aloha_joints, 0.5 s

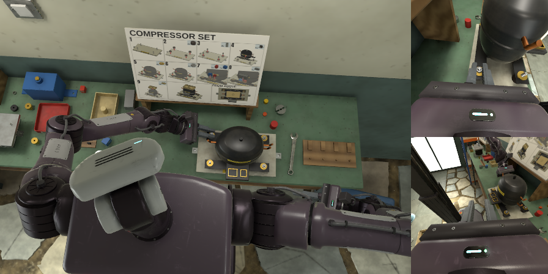R joints 22 110 -97 107 6 67 -158, 175 -368 250, 19 90 -40, 98 -21 0, 24. L joints 49 18 -104 62 -10 23 -138, 439 -102 56, 1 -85 -53, -100 -1 1, 12. Torso joints 942. Base. Camera -10 -103 1339, 32 2 -95, 5 -100 0
[0.859, 0.313, -1.812, 1.082, -0.179, 0.407, -2.409, 0.11, 0.377, 1.923, -1.702, 1.869, 0.106, 1.167, -2.749, 0.22, 0.942, 0.000, 0.000, 0.000]

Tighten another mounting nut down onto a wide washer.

[0.848, 0.322, -1.801, 1.098, -0.167, 0.381, -2.400, 0.24, 0.377, 1.924, -1.701, 1.871, 0.106, 1.165, -2.750, 0.22, 0.942, 0.000, 0.000, 0.000]
